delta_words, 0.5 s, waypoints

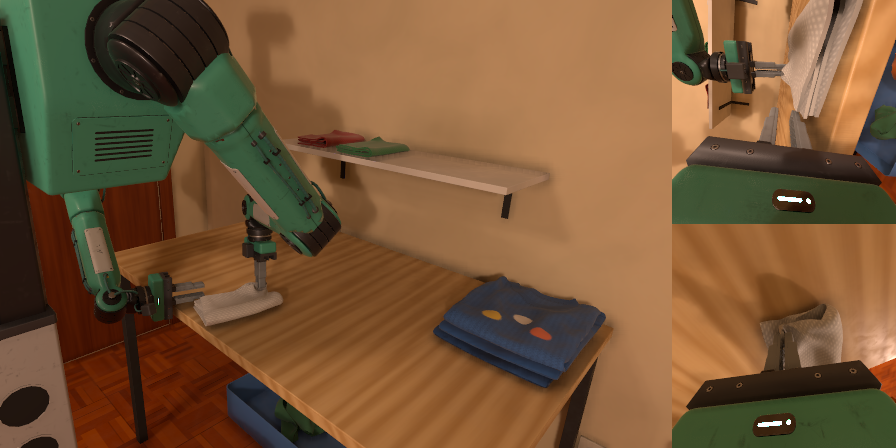R -183 545 1110, 3 99 -15, 54 -14 -83, 4. L -336 548 1058, 83 6 55, -5 100 -3, 18. Base. Camera 584, 1 32 95, 100 -4 0

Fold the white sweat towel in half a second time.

R right 6 down 1 away 5 tipaway 0 close 2 L tipaway 0
